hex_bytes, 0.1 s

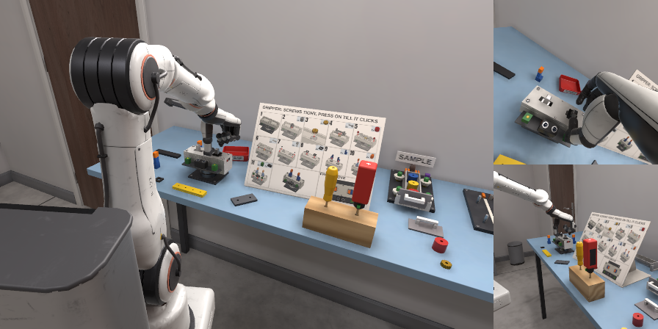R -95 459 995, 0 100 10, 45 -8 89, 22, tips 24 36 155, 24 97 157, 9 62 105, -14 57 94, -31 55 85. Base. Camera 1391, 1 46 89, 100 -2 0

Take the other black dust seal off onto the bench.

7FB7FD851800800800D73800800800800800800800800800800800800800800800800800800
